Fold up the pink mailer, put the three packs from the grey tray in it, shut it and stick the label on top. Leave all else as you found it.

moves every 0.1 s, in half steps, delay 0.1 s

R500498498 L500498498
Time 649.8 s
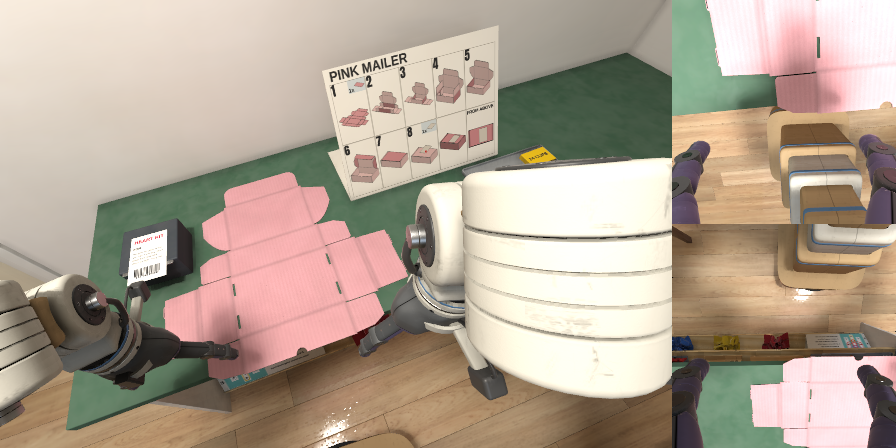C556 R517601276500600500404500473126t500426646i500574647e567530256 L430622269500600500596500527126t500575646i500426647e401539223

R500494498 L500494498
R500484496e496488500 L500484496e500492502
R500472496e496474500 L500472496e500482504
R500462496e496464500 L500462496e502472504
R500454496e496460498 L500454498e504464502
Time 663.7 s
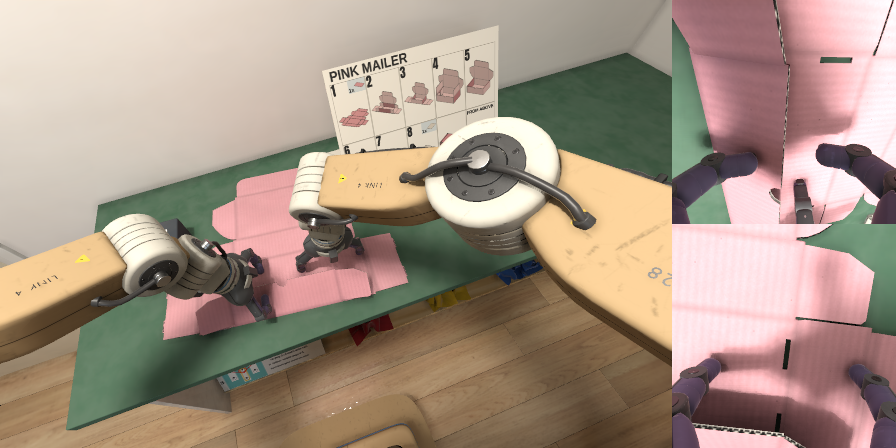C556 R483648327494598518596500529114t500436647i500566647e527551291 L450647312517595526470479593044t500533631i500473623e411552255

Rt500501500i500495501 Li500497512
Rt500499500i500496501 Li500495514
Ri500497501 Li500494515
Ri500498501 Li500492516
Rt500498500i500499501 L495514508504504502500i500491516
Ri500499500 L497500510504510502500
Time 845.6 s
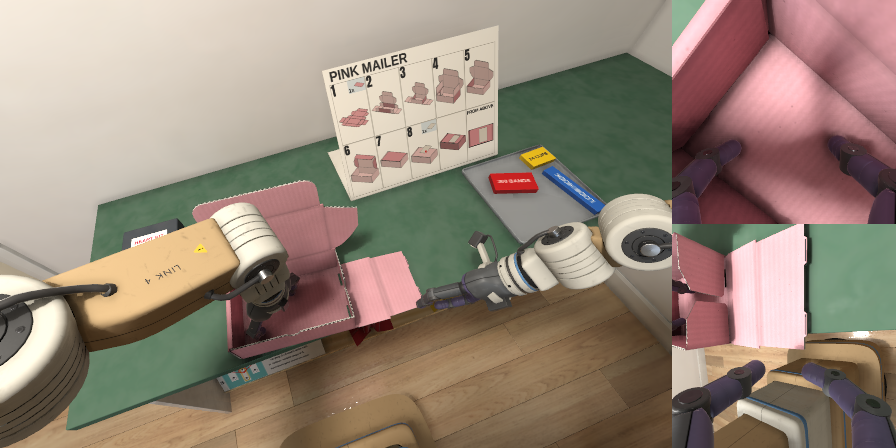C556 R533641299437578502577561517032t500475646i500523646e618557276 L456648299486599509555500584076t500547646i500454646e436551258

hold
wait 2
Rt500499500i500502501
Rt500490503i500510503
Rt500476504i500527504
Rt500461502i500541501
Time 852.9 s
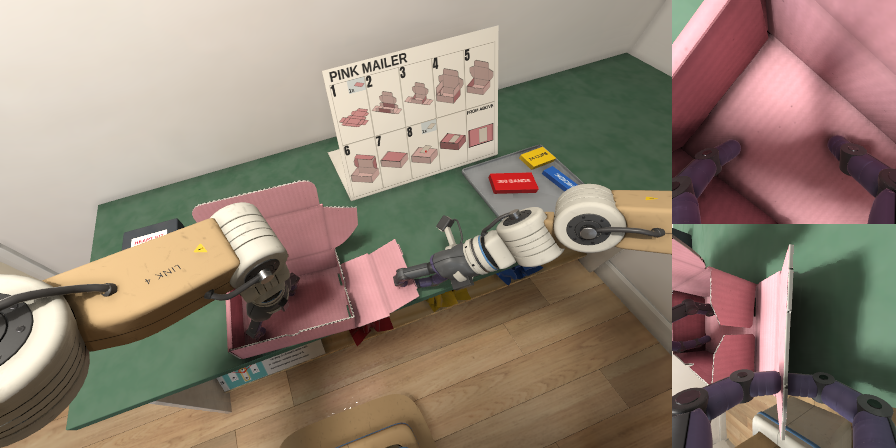C556 R518641308429570501569570518000t500491628i500507627e609563283 L456648299486599509555500584077t500547646i500454646e436551258

R475490488516502450500 L500508496499500490500
R469488487521502440500 L498508496497500488500
R465492487521502438500 L498508496497498486500
R465496489523500438500e333478569 L500506496497498488500i500498501
R461496489523500440500e306466553 L500506496499500488500
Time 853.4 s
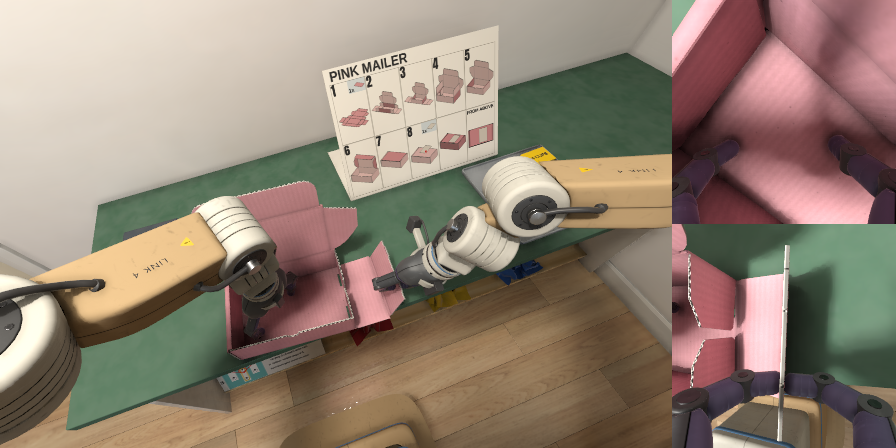C556 R513640306467593513593530524000t500491628i500507627e592560294 L456648299493600504554500584078t500547646i500452646e434552258

R459484490524500450500e312454528 L502506496501500492500
R457474490525500462500e330446503 Li500499502
R459470490522500474500e362450488 Li500500502
R459470488519500484500e392456479
R457472488513500491500e416464477 Li500500501
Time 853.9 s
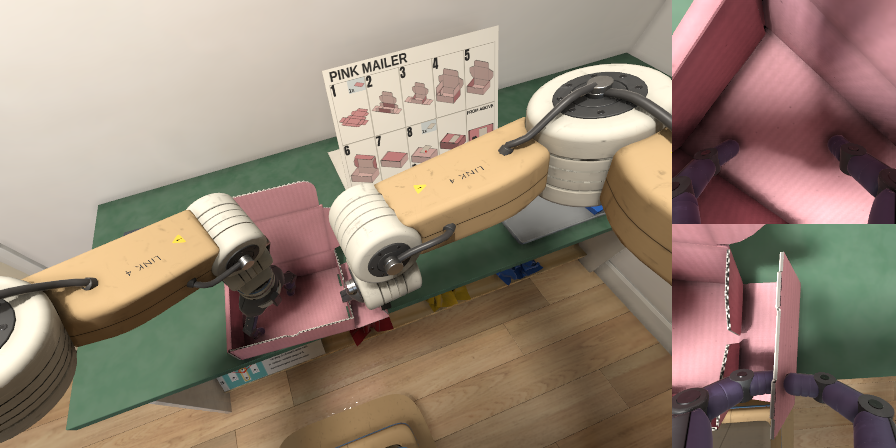C556 R504636304501595532596490526001t500490629i500508627e548548301 L456648299496600503555500584078t500547646i500452647e433552258

R455476488511500493500e426466474
R453480488510500497500e437472473 Li500501501
R449482486506500501500e445474473
R449488486504500502500e447474470 Li500501501
R453496488
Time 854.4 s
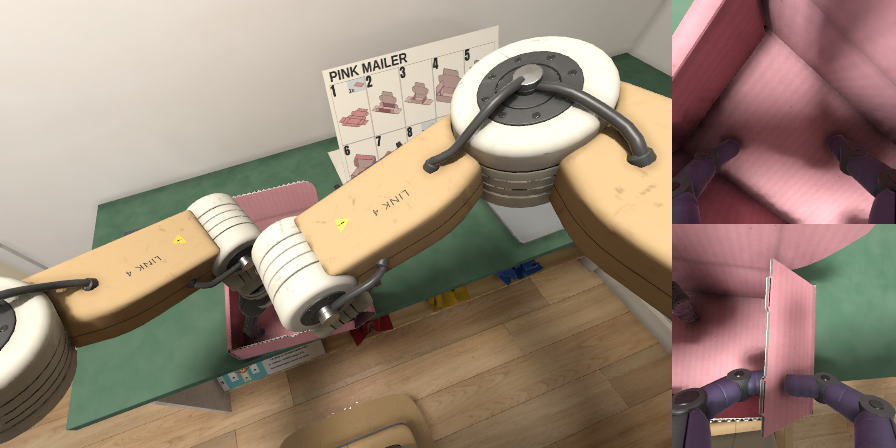C556 R492631301505592539596485525003t500488631i500508626e529539294 L456648299496600503555500584078t500547646i500453647e433552258

R469498493 Li500501501
R492498499500500504500t500511492i500489497 Li500501501
R525494506495500512500
R551490514490500521500 Li500502501
R562494517486502527500
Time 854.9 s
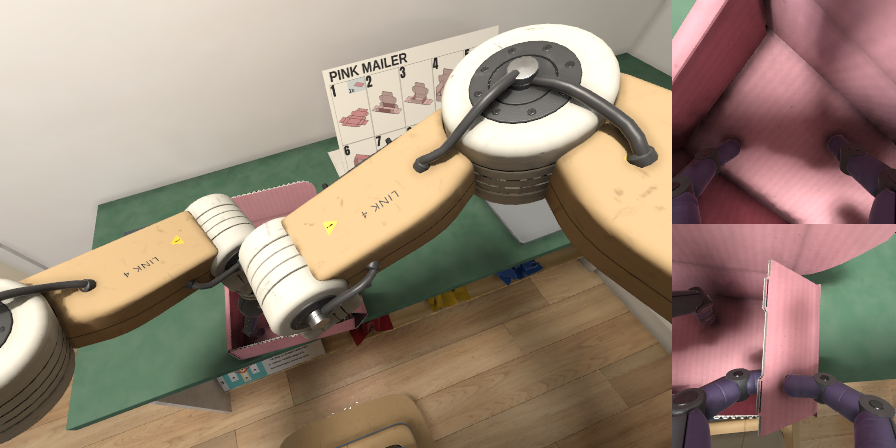C556 R490629301500593537596490526003t500487631i500507625e527537293 L456648299496600503555500584077t500547646i500453646e433552258

R562502517485502531500
R563506515481500536500
R557506513483500536500
R537504507490500523500
Li500503501
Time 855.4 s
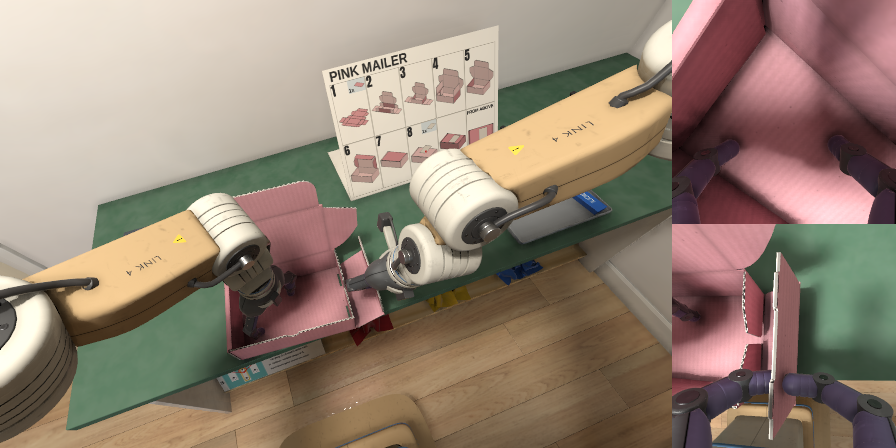C556 R506631305473593524595521524000t500490629i500507627e567539304 L456648299496600503555500584078t500547646i500452646e433552258

Li500504501
hold
Li500504502
R500498498
Rt500505497i500494497
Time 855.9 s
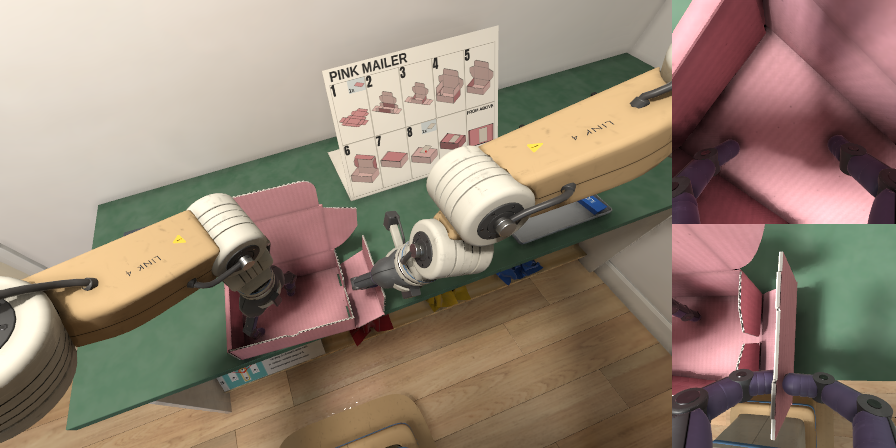C556 R506630305472593523594523525000t500490629i500507627e572540303 L456648299496600503555500584078t500547646i500453647e433552258

Rt500501500i500499500 Li500505501
Rt500498500i500501500 Li500505501
Rt500496500i500504500
Rt500491501i500508501 Li500505501
Rt500481500i500524502
R500498498t500479506i500533517
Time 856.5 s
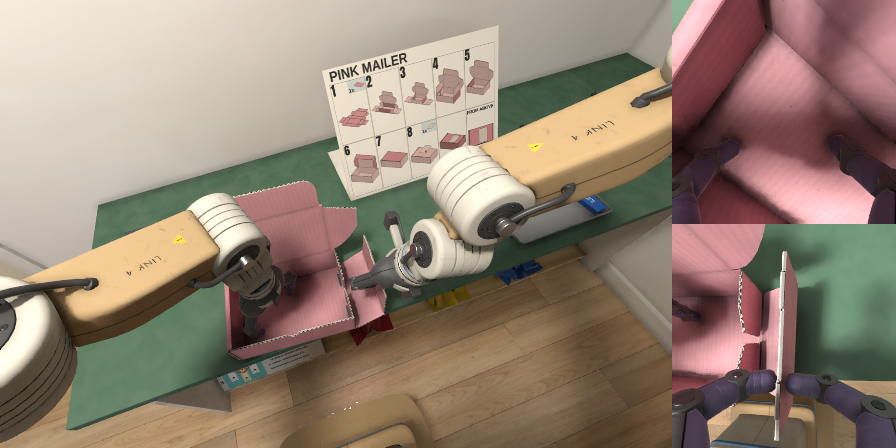C556 R506630305471593523594523524008t500486630i500510627e572540303 L456648299496600503555500584077t500547646i500453647e433552258

Rt500473514i500533517 Li500505501
Rt500476514
Rt500483509i500514505 Li500506501
hold
hold
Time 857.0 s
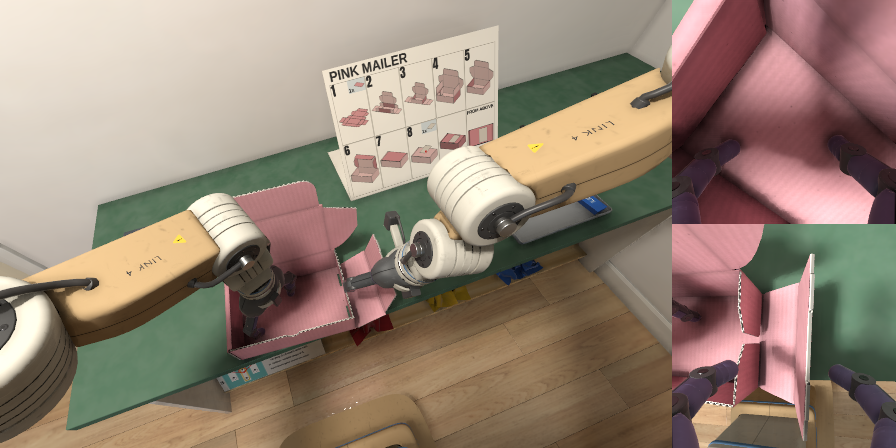C556 R506631305471593523594523524082t500450645i500548645e572540303 L456648299496600502555500584077t500547646i500453647e433552258

hold
Rt500499500
R498492502499500510500
R499478510499502534500
R504472520495502553500 Li500506501
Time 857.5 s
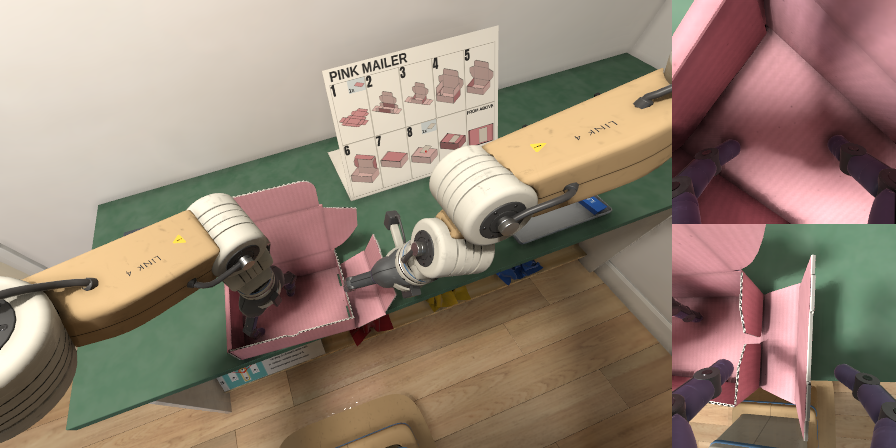C556 R506629305465591522592529524089t500447646i500553646e582542302 L456648299496600502555500584077t500547646i500454646e433552258

R510482527487500559500
R515496535483498560500e609544440
R513506537481494560500e568542452
R511514537479492562500e531550467
R505520538479492562500 Li500507501
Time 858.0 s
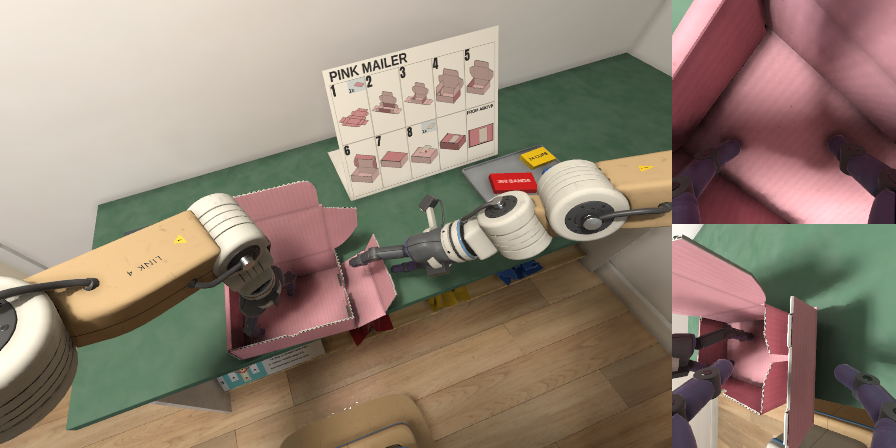C556 R507627313427567512568571518089t500447646i500553646e604551291 L456648299496600503555500584077t500547646i500453646e433552258

R502518528484492550500
R501510510492496527500
hold
hold
hold
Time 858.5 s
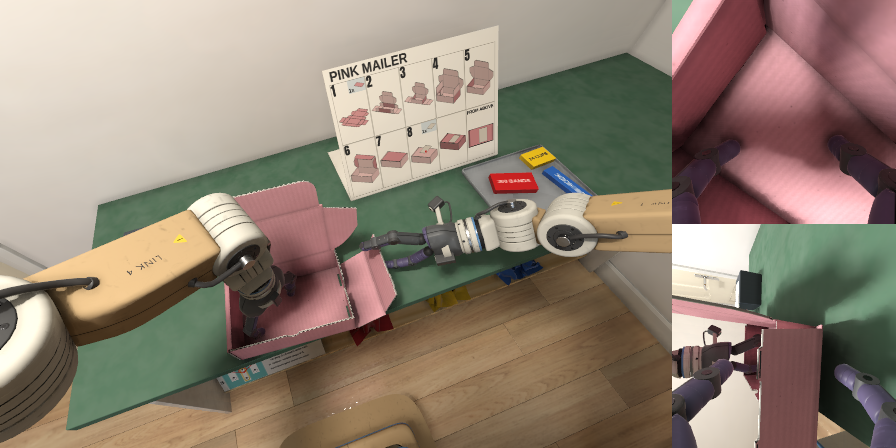C556 R508630319408539501539591511089t500447646i500553646e603562288 L456648299496600502555500584077t500547646i500453646e433552258

R477496494501506510500
R457492488500514520500
R453482486500518524500
R457476486500520526500
R454482484498518524500i500500501 Li500507501
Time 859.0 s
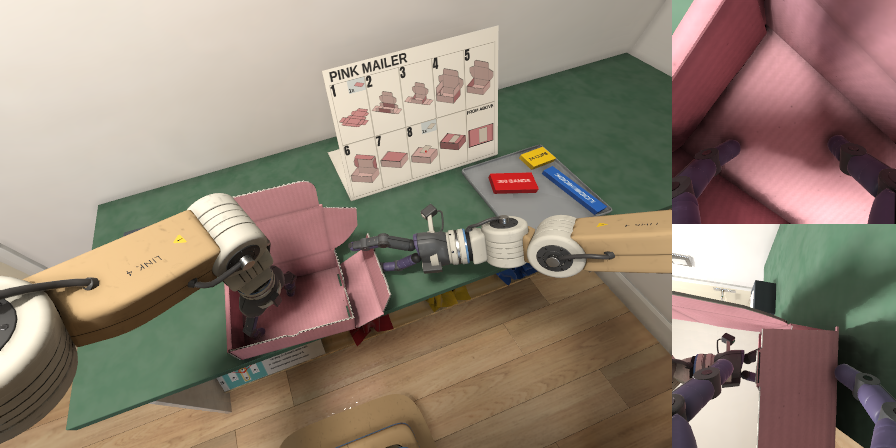C556 R501629317404528509529596508090t500447646i500553646e601568285 L456648299496600502555500584077t500547646i500454646e433552258

R454494484499514516500
R467506487503512506500
R481512492504508496500 Li500508501
R490516495503506492500
R492516497503506492500i500499500
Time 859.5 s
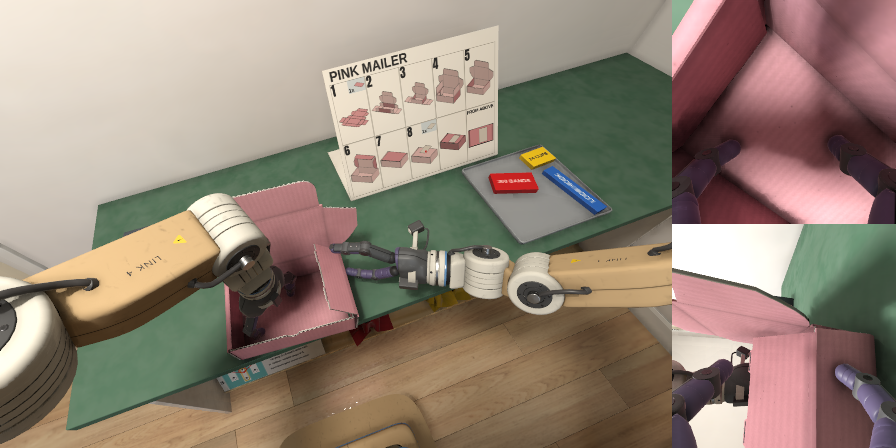C556 R492628315404518522520598506090t500447646i500553647e597576282 L456648299496600502555500584077t500547646i500454646e433552258

R494510497503504494500
hold
hold
Li500508502
R496500496500500498500t500506500i500494500
R492506499503502488500t500512496i500488496
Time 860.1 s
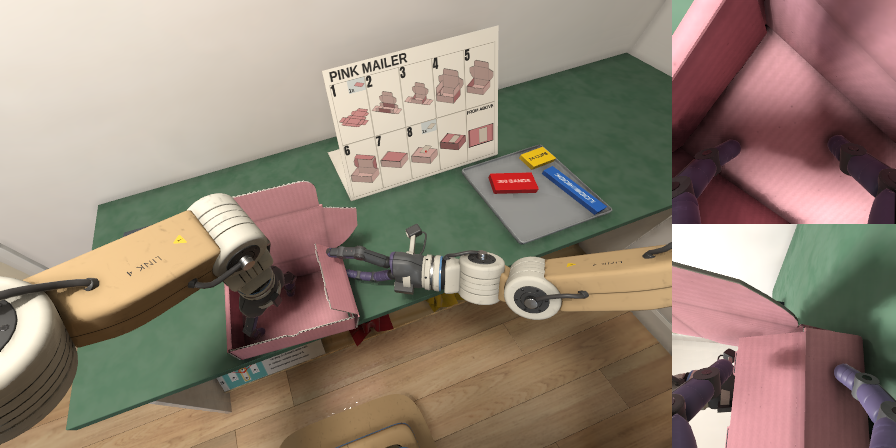C556 R491631315406522525525597507089t500447646i500553647e596577282 L456648299496600502555500584077t500547646i500454646e433552258

R486510501508506477500i500488495
R484512501512506473500t500508495i500487490
R484512501512506473500t500506494i500485487 Li500508501
R486514501512506471500t500512488i500486489
R488512501511506469500t500511490i500501502
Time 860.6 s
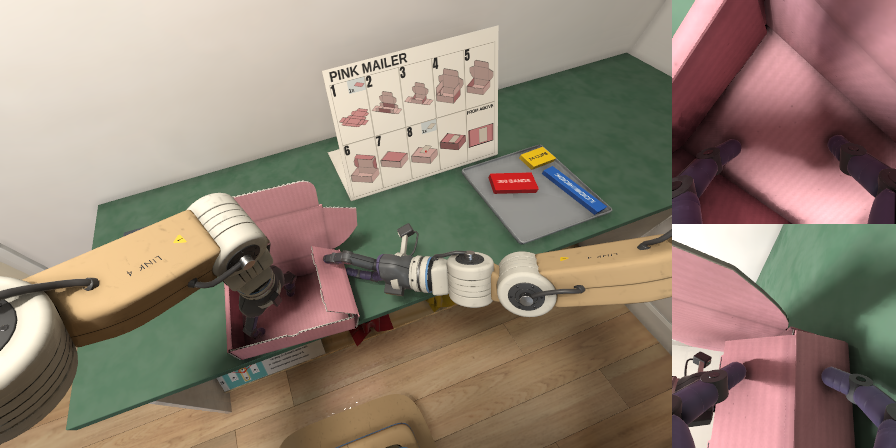C556 R489635316413538532543589512060t500460640i500537637e594575285 L456648299496600502555500584076t500547646i500454647e433552258

R488506499515508463500
R490502497518508456500 Li500507500
R490500495520508454500t500502504i500492495e450482530
R489500493522508452500t500494509
R492502495522506452500t500495507i500490493
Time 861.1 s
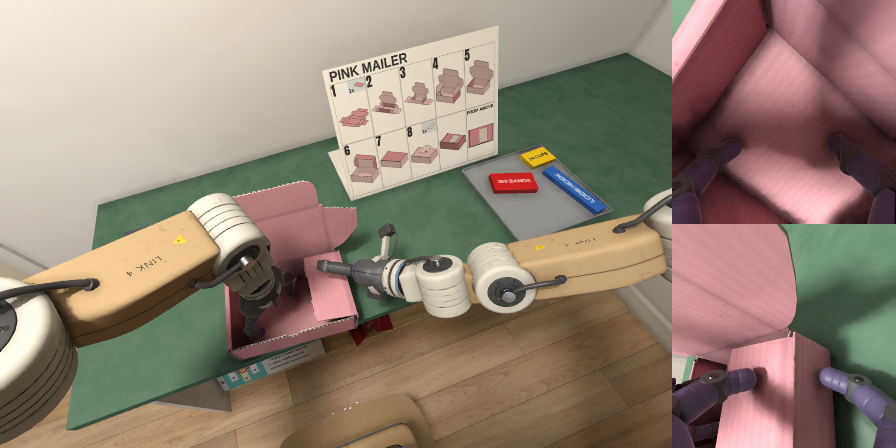C556 R486637316434560545573566520049t500470631i500536638e586572291 L456648299496600502555500584076t500547646i500454646e433552258

R494506497520506452500t500498502i500495495
R496512496522504450500t500503496i500493496
R496516498522504450500t500506493i500495498 Li500507501
R498528498522504452500t500505493
R500536496522504456500t500504495i500498500
